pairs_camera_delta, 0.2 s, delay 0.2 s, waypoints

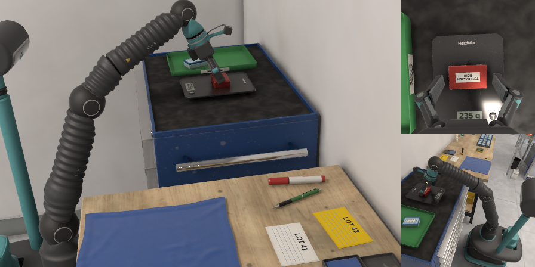R 59 -181 1672, 47 76 46, 14 45 -88, 96. Camera 1605, -6 -89 -45

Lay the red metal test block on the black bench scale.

position x=-28 y=-32 z=-20 rotation rx=+0.1 ry=+0.0 rz=+0.0
